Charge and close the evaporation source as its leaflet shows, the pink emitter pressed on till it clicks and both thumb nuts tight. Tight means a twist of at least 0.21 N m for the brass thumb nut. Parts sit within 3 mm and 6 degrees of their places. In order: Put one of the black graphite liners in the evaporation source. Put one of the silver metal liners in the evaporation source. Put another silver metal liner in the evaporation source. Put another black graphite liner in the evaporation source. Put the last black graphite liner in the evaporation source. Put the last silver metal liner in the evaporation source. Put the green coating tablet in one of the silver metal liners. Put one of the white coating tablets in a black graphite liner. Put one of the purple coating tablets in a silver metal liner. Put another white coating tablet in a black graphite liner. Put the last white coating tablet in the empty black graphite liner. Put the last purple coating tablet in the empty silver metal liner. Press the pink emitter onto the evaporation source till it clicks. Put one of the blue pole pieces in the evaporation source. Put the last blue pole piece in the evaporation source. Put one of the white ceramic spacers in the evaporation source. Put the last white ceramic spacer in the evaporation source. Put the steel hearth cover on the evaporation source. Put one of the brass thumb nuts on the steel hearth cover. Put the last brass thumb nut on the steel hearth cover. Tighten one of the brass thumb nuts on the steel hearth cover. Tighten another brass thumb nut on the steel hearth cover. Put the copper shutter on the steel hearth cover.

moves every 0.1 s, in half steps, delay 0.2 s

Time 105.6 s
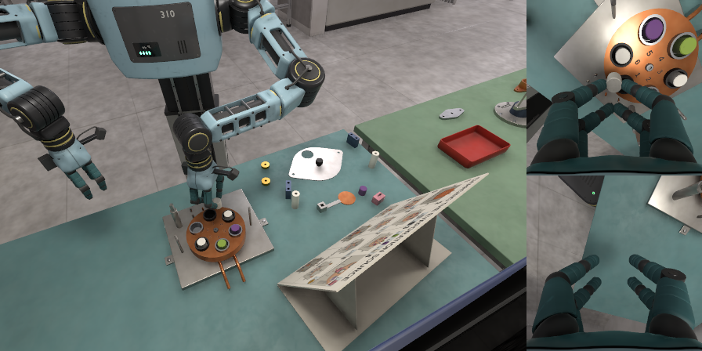C546 R389631372500600500575500433039t518473631i519527631m481528631r481473631e325554408 L457651373500600501476501403017t519516630i519483630m481494627r481506627e519593418

L495534498
L501520502
hold
hold
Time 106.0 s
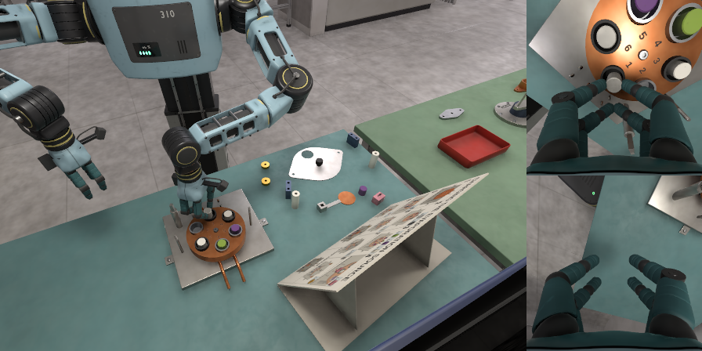C546 R389631372500600500575500433039t518473631i519527631m481528631r481473631e325554408 L454657371500600500476500403017t519516630i519483630m481494627r481506627e515595417

L501500502
hold
Lt500495499i500508497m500502499r500497499
L501500502t500499500i500499500m500499500r500499500
Lt500502500i500498500m500498500r500502500
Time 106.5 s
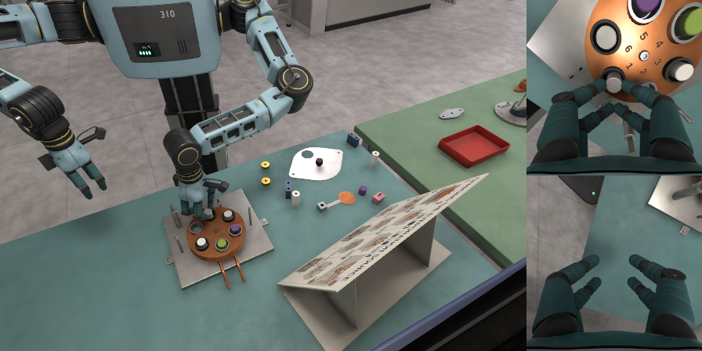C546 R389631372500600500575500433039t518473631i519527631m481528631r481473631e325554408 L454657371500600500476500403017t519516630i519483630m481493627r481506627e515595417

Lt500504500i500496500m500496500r500504500
Lt500511500i500490500m500487502r500515502
L501498502t500510500m500484503r500517503
L505484504t500506500i500494500m500486503r500515502
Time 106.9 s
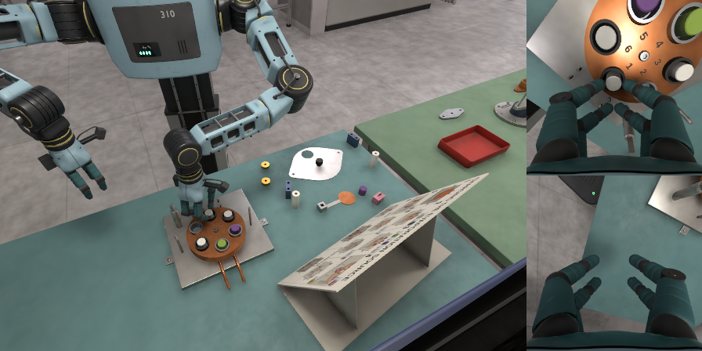C546 R389631372500600500575500433039t518473631i519527631m481528631r481473631e325554408 L454657371500600500476500403028t519522631i519478631m481488628r481511628e515595417

L512458505m500491502r500509501
L534440510m500494501r500505501
L567434517500502500500r500503501
L600446525
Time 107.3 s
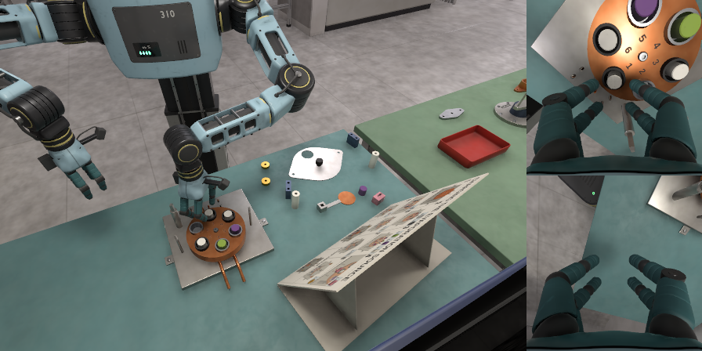C546 R389631372500600500575500433039t518473631i519527631m481528631r481473631e325554408 L457651371500600500476500403039t519528631i519472631m481474631r481526631e517593417

L623464534502504499500
L633484536r500501500
L636498538502504499500
L638506537
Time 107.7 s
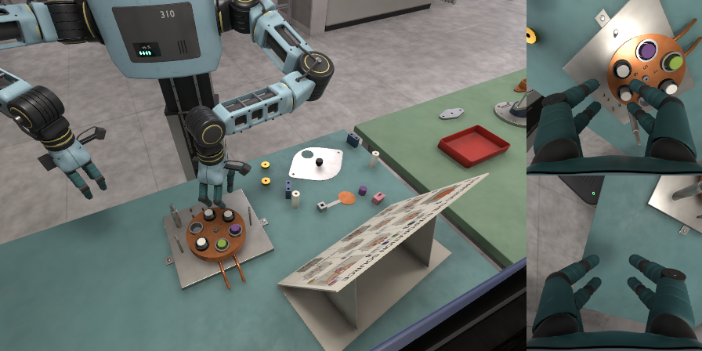C546 R389631372500600500575500433039t518473631i519527631m481528631r481473631e325554408 L473646376500600499474499403039t519528631i519472631m481472631r481527631e532589425

L638512537502504499500
L636514538
L635516536
L635516536502502499500
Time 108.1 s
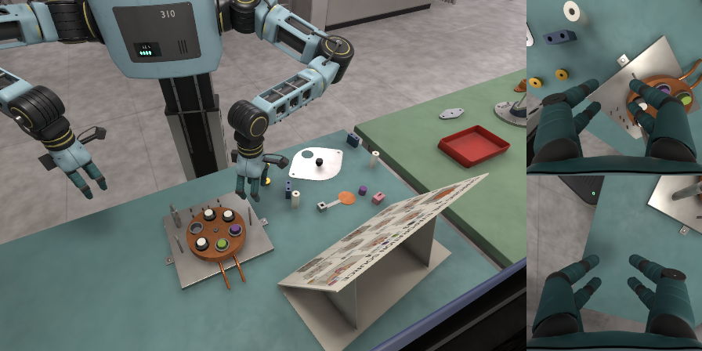C546 R389631372500600500575500433039t518473631i519527631m481528631r481473631e325554408 L498648382499600500472500404039t519528631i519472631m481472631r481528631e544585440

L635516536501504497500
L635516536
L635516536499504498500
L635516536
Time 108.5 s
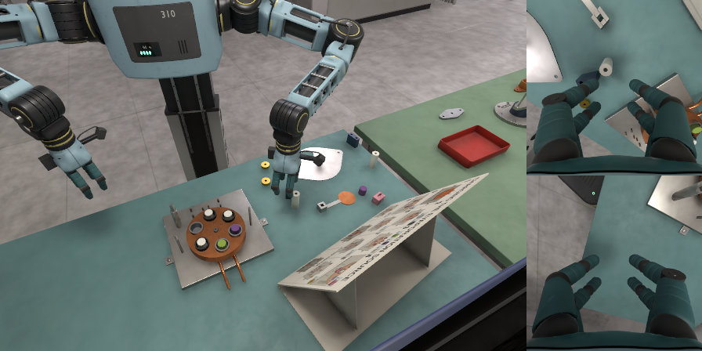C546 R389631372500600500575500433039t518473631i519527631m481528631r481473631e325554408 L517650387500600500471500404039t519528631i519472631m481472631r481528631e551579454

L635516536500502500500
L635516536500502500500
L634518537499504498500
L633524536
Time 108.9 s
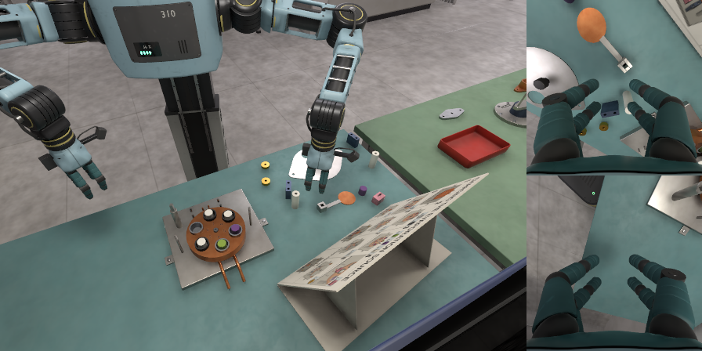C546 R389631372500600500575500433039t518473631i519527631m481528631r481473631e325554408 L542654393499600500469500405039t519528631i519472631m481472631r481528631e554574464

L628534536
L610544531499502498500
L585550526
L553544516
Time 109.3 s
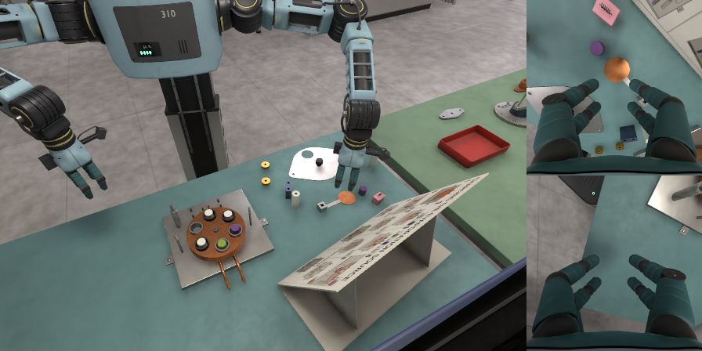C546 R390631372500600500575500433039t518473631i519527631m481528631r481473631e325554408 L560658398499600500468500405039t519528631i519472631m481472631r481528631e555573468

L525528510
hold
hold
hold
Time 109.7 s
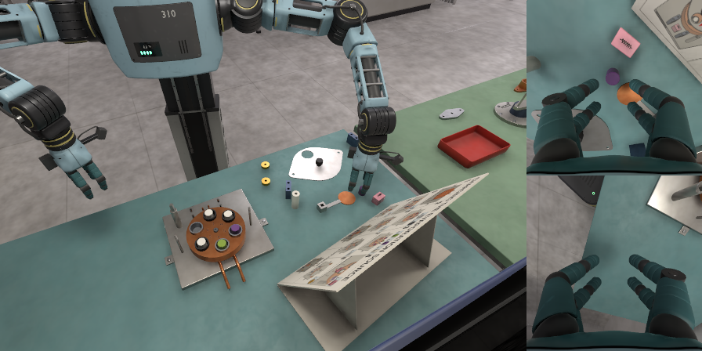C546 R390631372500600500575500433039t518473631i519527631m481528631r481473631e325554408 L567664399500600500467500405039t519528631i519472631m481472631r481528631e555574467

hold
L499520503t500495500i500506500m500505500r500494500
L500536504t500489500i500512500m500511500r500488500
L500534504t500489500m500511500r500488500
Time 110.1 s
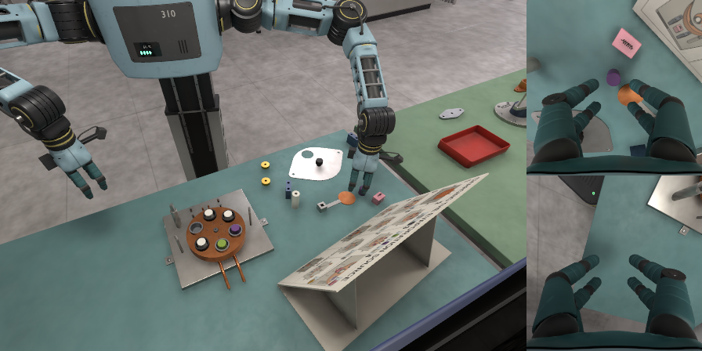C546 R390631372500600500575500433039t518473631i519527631m481528631r481473631e325554408 L567665400500600500467500405037t519526631i519473631m481473631r481527631e555574467

Lt500499500i500503500m500503500r500497500
Lt500495499i500508498m500508498r500492498
Lt500492497i500514495m500513495r500487495
L496500502t500489496i500516494m500516494r500484494
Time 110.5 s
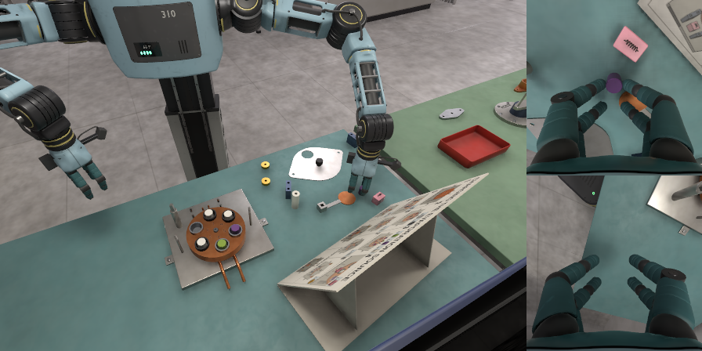C546 R390631372500600500575500433039t518473631i519527631m481528631r481473631e325554408 L567669400500600500467500405020t519519631i519482631m481482630r481517631e554576466

Lt500489496i500516494
Lt500490497m500506498
hold
hold
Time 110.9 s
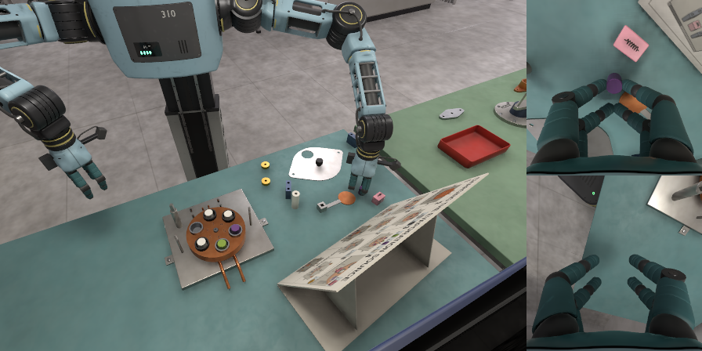C546 R390631372500600500575500433039t518473631i519527631m481528631r481473631e325554408 L567670400500600500467500405016t519516630i519484630m481493627r481506627e554576466

L496476500
L487452497
L461428489
L432416481
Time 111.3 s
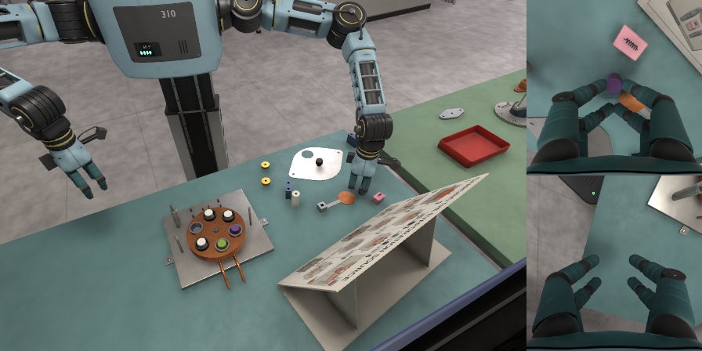C546 R390631372500600500575500433039t518473631i519527631m481528631r481473631e325554408 L566665400500600500468500405016t519516630i519484630m481493627r481506627e555575466

L402422471
L385434464
L373450462e496508462
L366462458
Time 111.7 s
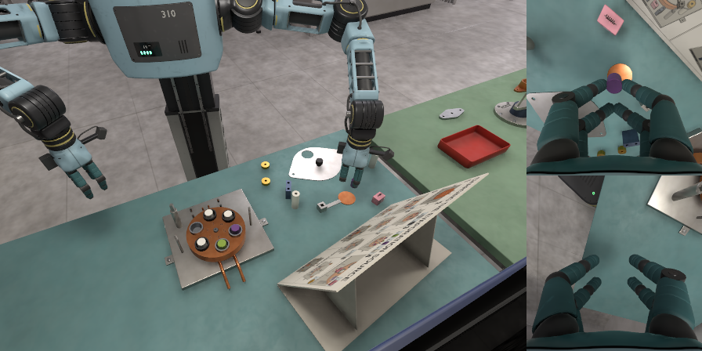C546 R389631373500600500575500433039t518473631i519527631m481528631r481473631e325554408 L551654395500600499468500405016t519516630i519484630m481493627r481506627e555572467

L364470457
L364474457
L362476458
L362478458
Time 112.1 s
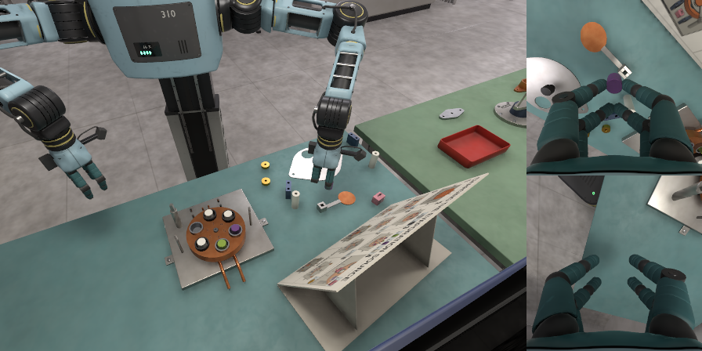C546 R390631372500600500575500433039t518473631i519527631m481528631r481473631e325554408 L532650388501600500468500405016t519516630i519484630m481493627r481506627e554575460

L362478458
L364480457
L362480458
L362480458
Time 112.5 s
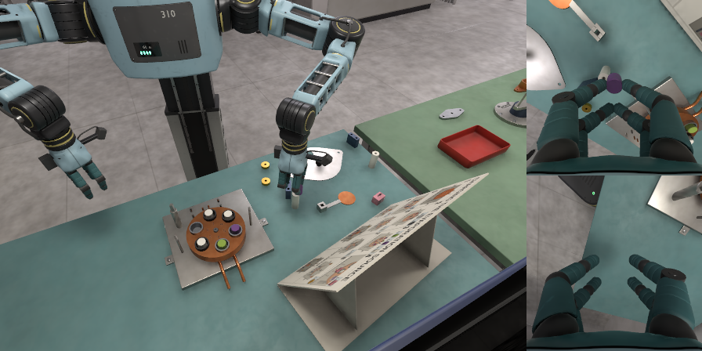C546 R389631372500600500575500433039t518473631i519527631m481528631r481473631e325554408 L507646380500600500468500405016t519516630i519484630m481493627r481506627e549581446

L363480460
L363480460
L363484460
L362488458
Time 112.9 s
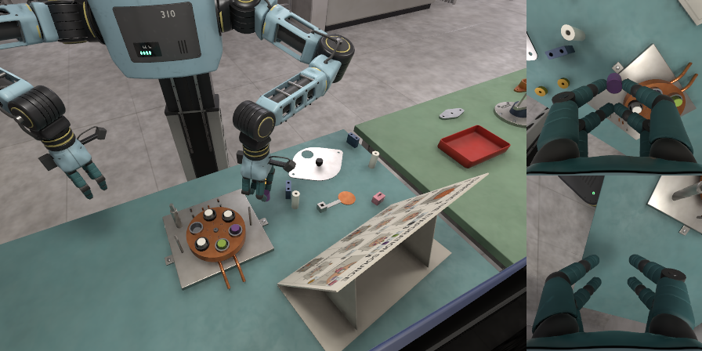C546 R389631372500600500575500433039t518473631i519527631m481528631r481473631e325554408 L488643374500600500468500405016t519516630i519484630m481493627r481506627e538586431

L362494458
L363502460
L367518460
L378534463
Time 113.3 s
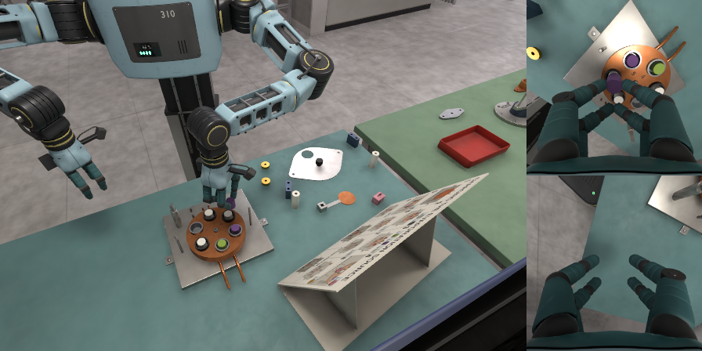C546 R389631372500600500575500433039t518473631i519527631m481528631r481473631e325553408 L466642366501600501468501405016t519516630i519484630m481493627r481506627e522588418

L406550474
L437562483
L468564494
L490558498
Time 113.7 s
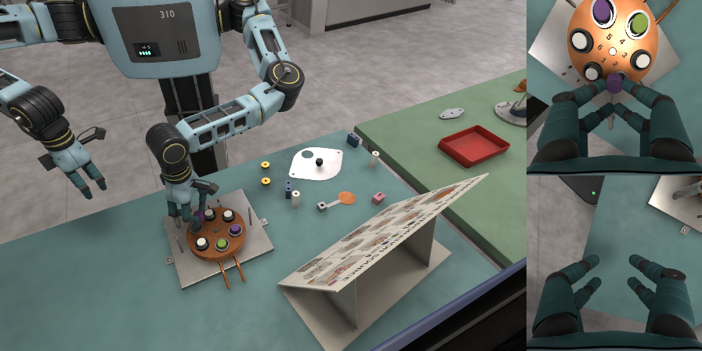C546 R389631372500600500575500433039t518473631i519527631m481528631r481473631e325553408 L449649361501600501467501405016t519516630i519484630m481493627r481506627e506591411

L500538500
L503520501
hold
hold
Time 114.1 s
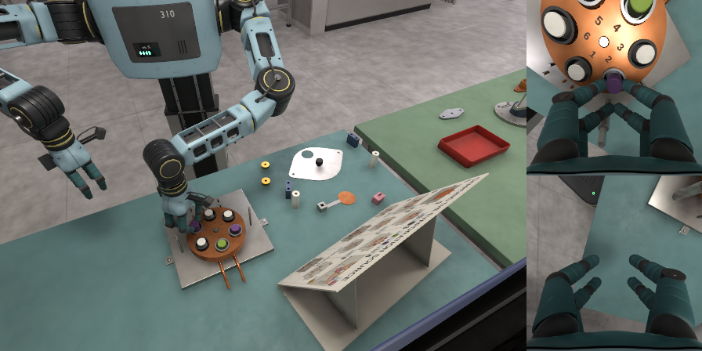C546 R389631372500600500575500433039t518473631i519527631m481528631r481473631e325554408 L447657361500600500467500405016t519516630i519484630m481493627r481506627e504593412

L502500504
hold
L502498504505500504500
L504496503510500511500
L504496503511500512500
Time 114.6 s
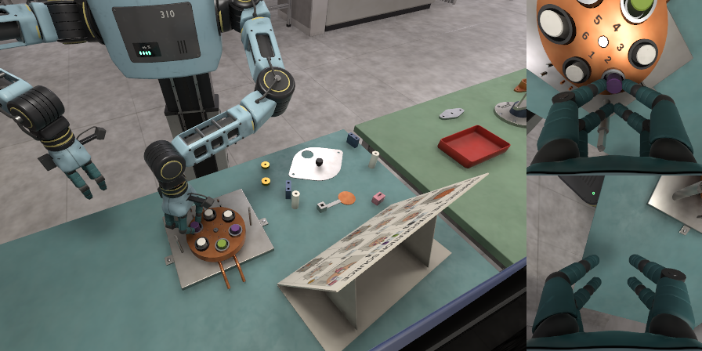C546 R389631372500600500575500433039t518473631i519527631m481528631r481473631e325554408 L447657361500600500467500405016t519516630i519484630m481493627r481506627e504594412

L504496503509500509500
hold
L502498504
hold
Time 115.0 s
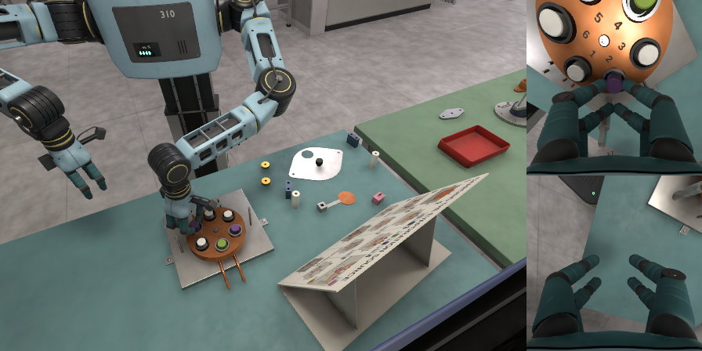C546 R389631372500600500575500433039t518473631i519527631m481528631r481473631e325554408 L447657361494600506467504406016t519516630i519484630m481493627r481506627e504594412

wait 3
L505500504
hold
L505500504
hold
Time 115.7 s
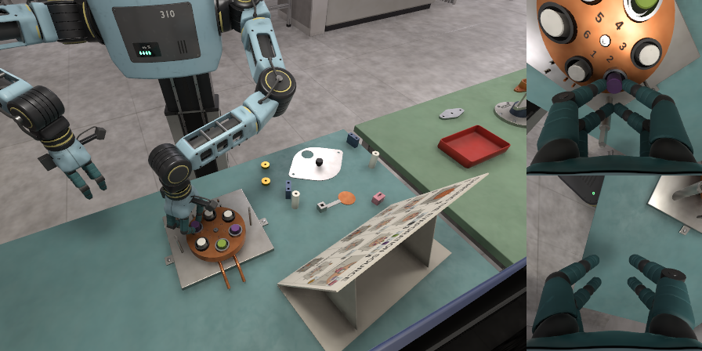C546 R389631372500600500575500433039t518473631i519527631m481528631r481473631e325554408 L448657361494600506467504406016t519516630i519484630m481493627r481506627e505594412

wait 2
Lt500495498i500509497m500502499r500497499
Lt500499500i500501500m500501500r500499500
L501500502t500502500i500498500m500498500r500502500
Lt500504500i500496500m500496500r500504500
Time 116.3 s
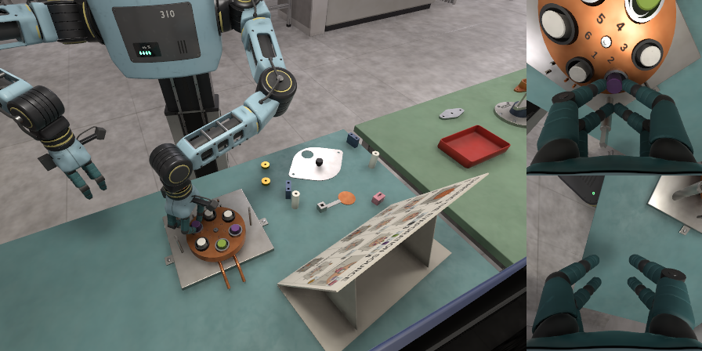C546 R389631372500600500575500433039t518473631i519527631m481528631r481473631e325554408 L448657361494600506467504406018t519517630i519483631m481493627r481506627e505594412

Lt500510500i500491499m500488501r500513501
L504494503t500518500i500485500m500480503r500520503
L512470505500502500500t500512500i500489500m500481503r500519503
L524444508t500505500r500513502
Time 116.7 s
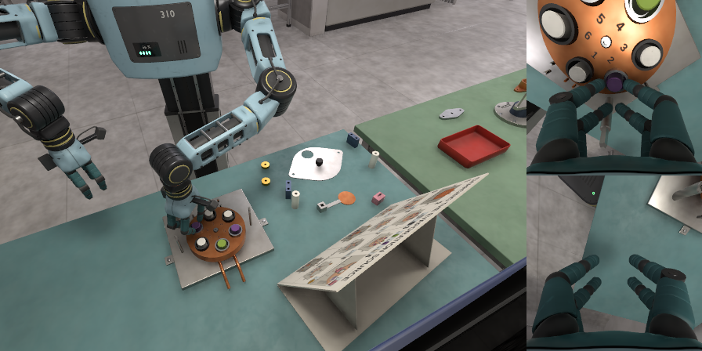C546 R389631372500600500575500433039t518473631i519527631m481528631r481473631e325554408 L448657361494600506467504406037t519527631i519474631m481482629r481518629e505594412

L556432517498506501500m500493501r500508501
L591434525498510501500m500496501
L620452533500514500500
L638470537499516498500
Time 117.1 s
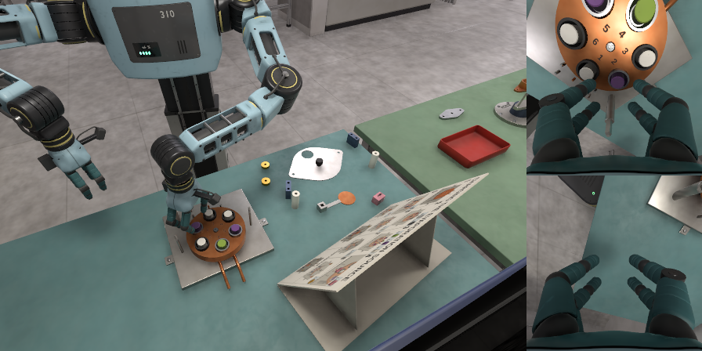C546 R389631372500600500575500433039t518473631i519527631m481528631r481473631e325554408 L455648363494600505465503406048t519532631i519468631m481470631r481531631e513591414

L643488539499518498500
L645498538499518498500
L644506541499520498500
L644510541499520498500
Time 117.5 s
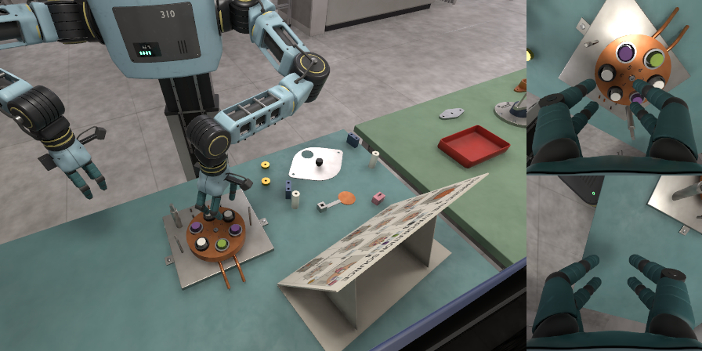C546 R389631372500600500575500433039t518473631i519527631m481528631r481473631e325554408 L477644368495600504456501410048t519532631i519468631m481469631r481532631e531588424

L646510540499520498500
L645510538499518498500
L643510539499518498500
L643510539499518498500
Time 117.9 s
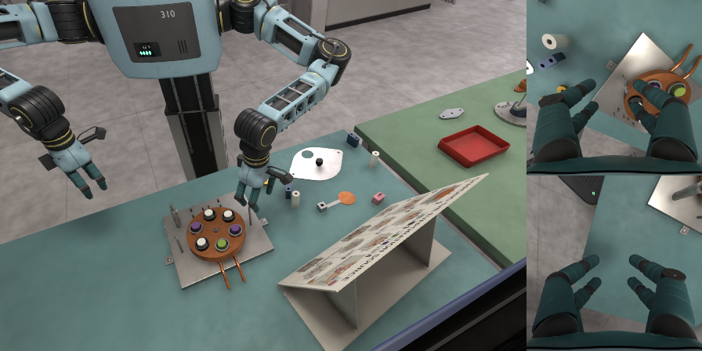C546 R389631372500600500575500433039t518473631i519527631m481528631r481473631e325554408 L498646374496600503448501415048t519532631i519468631m481469631r481532631e543584438

L643510539498518496500
L643510539498520496500
L643510539498520496500
L643510539498518496500
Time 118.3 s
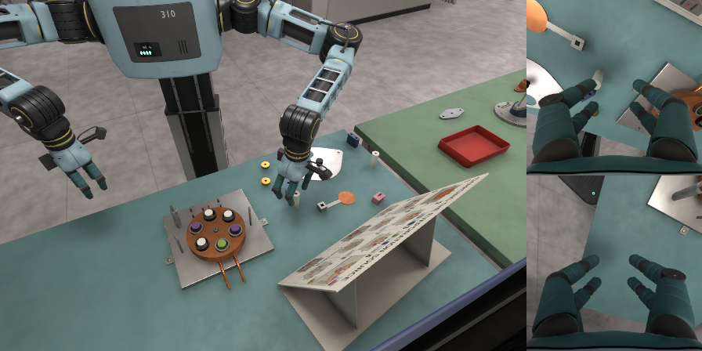C546 R389631372500600500575500433039t518473631i519527631m481528631r481473631e325554408 L524648380497600503438500422048t519532631i519468631m481469631r481532631e550580450

L643510539496518497500
L641512538496518497500
L641516538496520497500
L641524538498518496500
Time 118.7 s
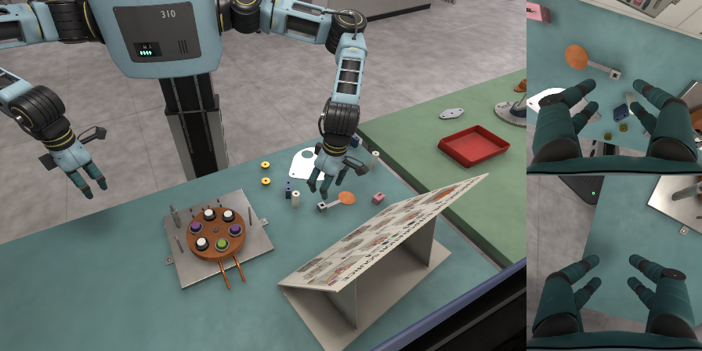C546 R389631372500600500575500433039t518473631i519527631m481528631r481473631e325554408 L545650386498600502431500428048t519532631i519468631m481469631r481532631e554576460

L638534537498516496500
L628546536498514496500
L598558529498512496500
L566562520
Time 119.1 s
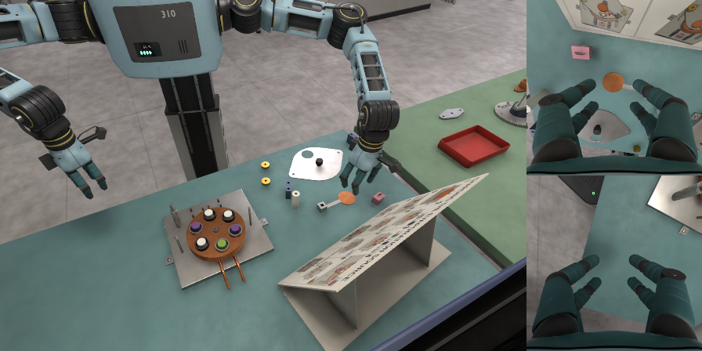C546 R390631372500600500575500433039t518473631i519527631m481528631r481473631e325554408 L568654391499600501424500435048t519532631i519468631m481469631r481532631e554575462

L535546511
hold
hold
hold
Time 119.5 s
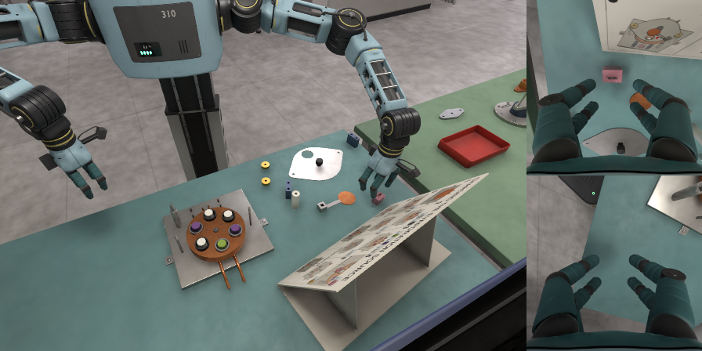C546 R390631372500600500575500433039t518473631i519527631m481528631r481473631e325554408 L579663394499600501422500438048t519532631i519468631m481469631r481532631e553579460

hold
hold
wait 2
L494498501
hold
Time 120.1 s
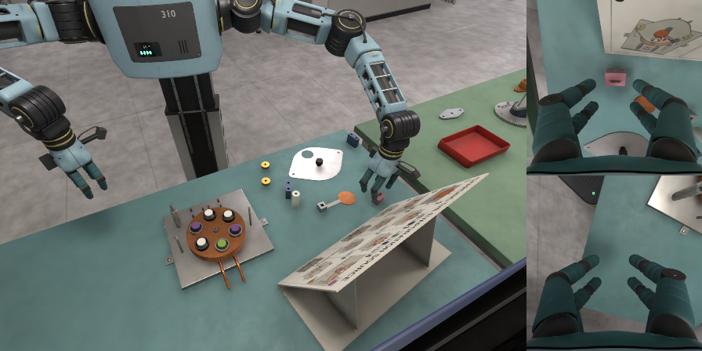C546 R390631372500600500575500433039t518473631i519527631m481528631r481473631e325554408 L579664394500600500421500438048t519532631i519468631m481469631r481532631e553579460

hold
hold
L496524502500502500500t500497500i500503500m500504500r500497500
L499546503498504501500t500488500i500512500m500512500r500488500e493516481
L499546503m500512500
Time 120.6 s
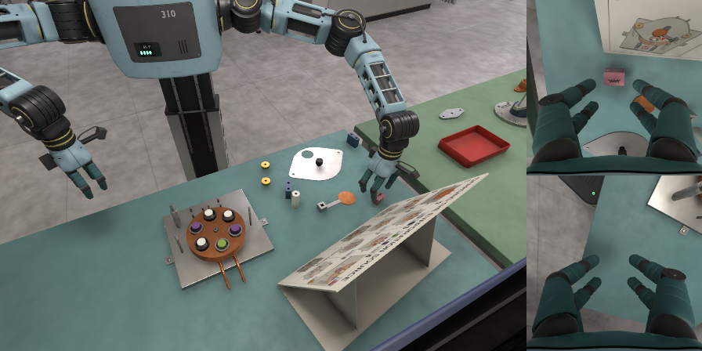C546 R390631372500600500575500433039t518473631i519527631m481528631r481473631e325554408 L579665394500600500421500438047t519532631i519468631m481469631r481531631e553579460

Lt500489500i500512500m500511500r500489500
Lt500499500i500503499m500504499r500496499
Lt500496498i500509497m500508497r500493497
Lt500492497i500515495m500512495r500488495
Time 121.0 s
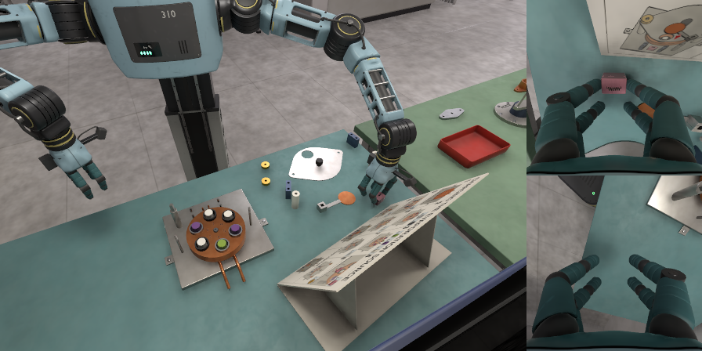C546 R390631372500600500575500433039t518473631i519527631m481528631r481473631e325554408 L579670394500600500421499439028t519521631i519477631m481481631r481520631e552581458

Li500515495m500511495
Lt500489497i500517495m500509496r500491497
Lm500505498
Lm500503500
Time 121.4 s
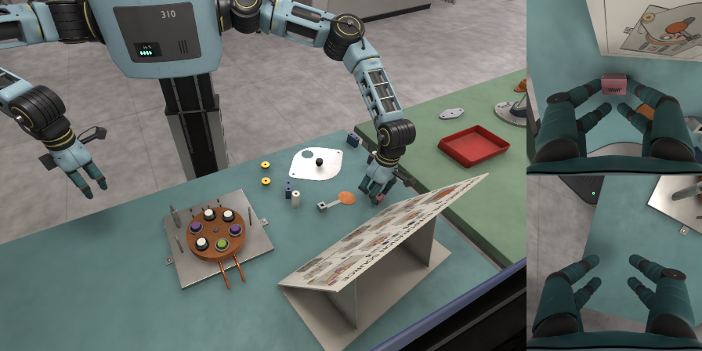C546 R390631372500600500575500433039t518473631i519527631m481528631r481473631e325554408 L579670394500600499420499439027t519521630i519478630m481493626r481508626e552581458

hold
L496486502
L492464502
L476438501
L446416500500502500500
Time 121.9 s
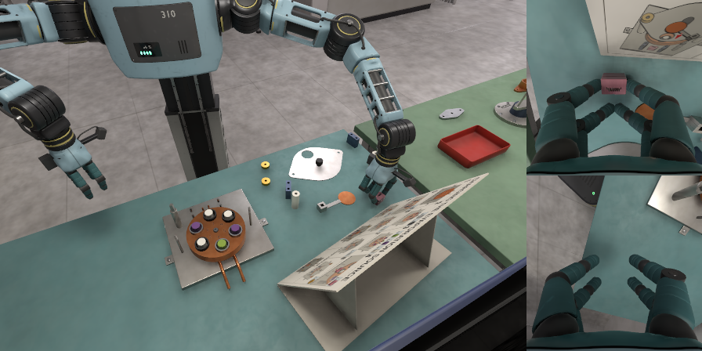C546 R390631372500600500575500433039t518473631i519527631m481528631r481473631e325554408 L579670394500600500420500439027t519521630i519478631m481494627r481508626e553580459

L413414497500504500500
L386424497500506500500
L368442496501506502500
L358460494503508501500
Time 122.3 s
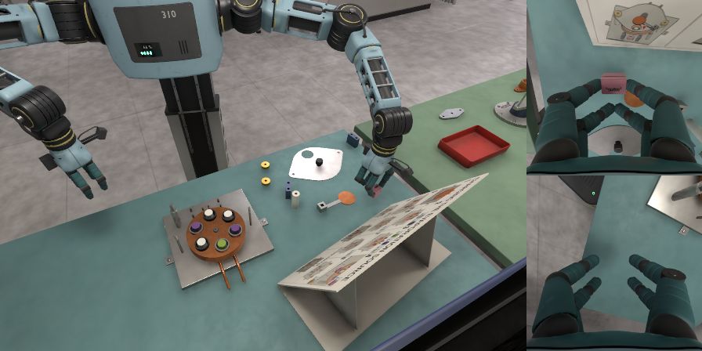C546 R390631373500600500575500433039t518473631i519527631m481528631r481473631e325554408 L570658394500600499420500440027t519521630i519478631m481494627r481508627e555574465

L353474494503508501500
L349484494501508502500
L349490494501508502500
L348494497501508502500
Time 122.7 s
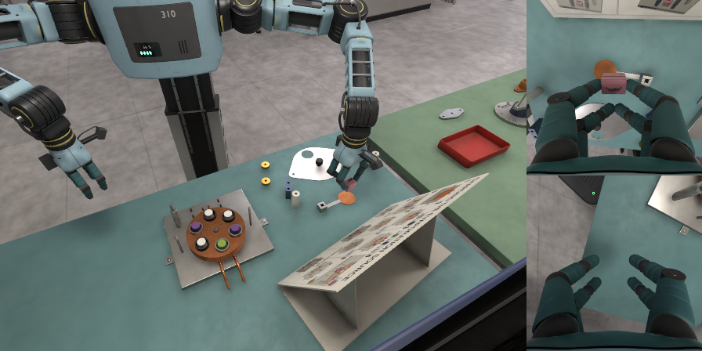C546 R390631372500600500575500433039t518473631i519527631m481528631r481473631e325554408 L548652392501600500417501444027t519521630i519478631m481494627r481508627e555573465

L350496496501508502500
L350498496e483528439
L351498493498506501500e476532431
L351498493498508501500
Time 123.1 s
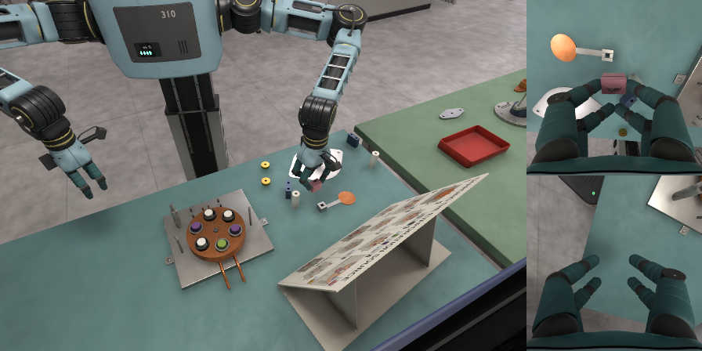C546 R389631372500600500575500433039t518473631i519527631m481528631r481473631e325554408 L520651391500600501415501448027t519521630i519478631m481494627r481508627e553578458

L350498496500508500500
L350498496501508502500
L351498495500508500500
L351500495498508501500
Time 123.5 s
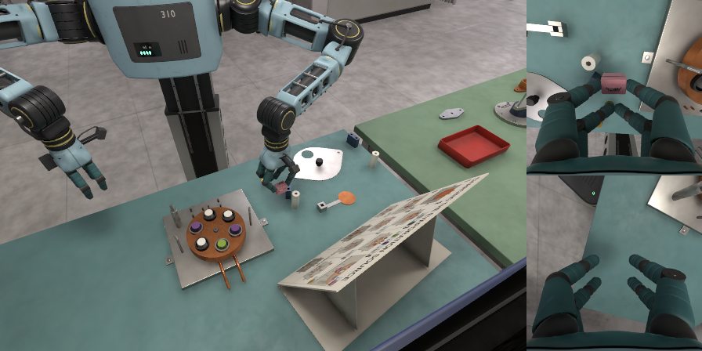C546 R389631372500600500575500433039t518473631i519527631m481528631r481473631e325554408 L499651390501600500413501451027t519521630i519478631m481494627r481508627e547584445

L351504495498508501500
L352510497499508503500
L357520497
L366534497500506500500
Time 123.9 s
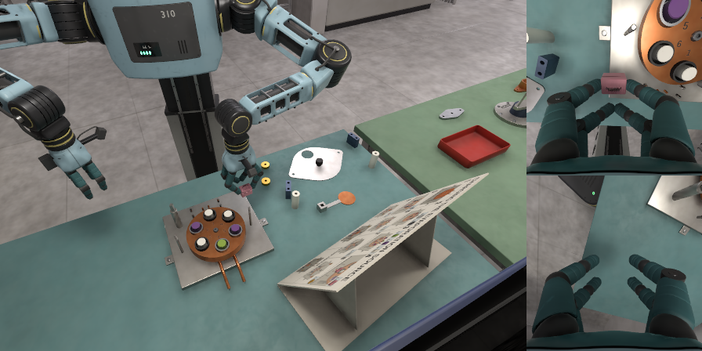C546 R389631372500600500575500433039t518473631i519527631m481528631r481473631e325554408 L475652389501600500411501455027t519521630i519478631m481494627r481508627e535591431

L389546498
L423552499498504501500
L458546501
L481530503
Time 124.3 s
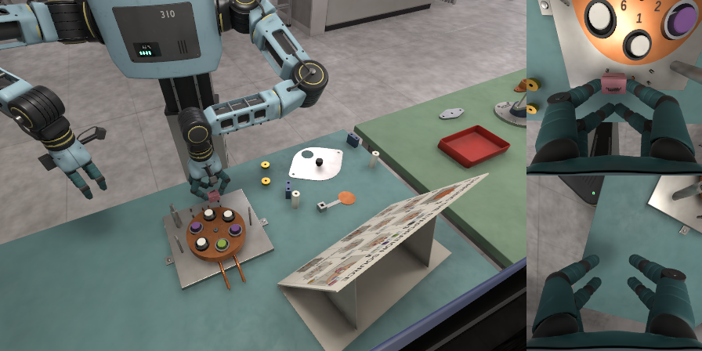C546 R389631372500600500575500433039t518473631i519527631m481528631r481473631e325554408 L455657388501600501410501457027t519521630i519478631m481494627r481508627e521598422

hold
hold
hold
hold
